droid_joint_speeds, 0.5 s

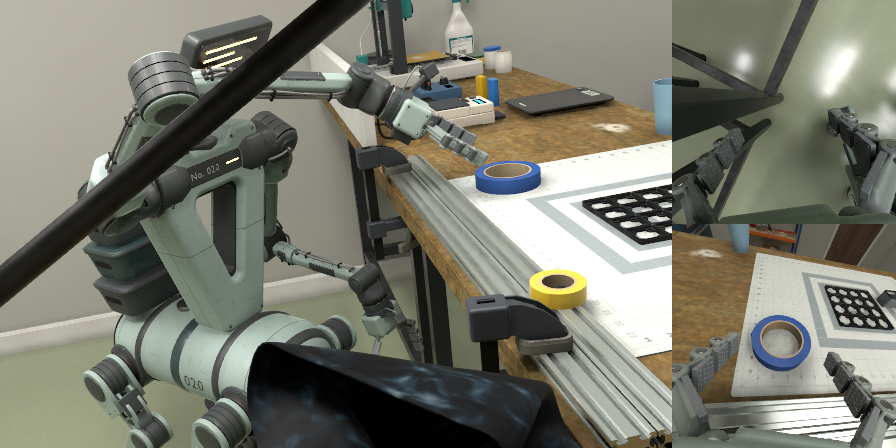R joints 129 10 -109 98 -105 44 71, 607 179 969, 67 46 -58, 57 -82 1, 116. L joints -29 11 -2 119 1 -75 1, 328 269 394, 26 11 -96, -12 -98 -14, 116. Torso joints 205. Camera 1137 -860 1310, -60 71 -36, 79 60 -14

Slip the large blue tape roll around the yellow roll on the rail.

[-0.08, -0.05, -0.03, -0.03, -0.12, -0.02, 0.07, 0.00, 0.00, 0.00, 0.00, 0.00, 0.00, 0.00, 0.00, 0.00, 0.000]
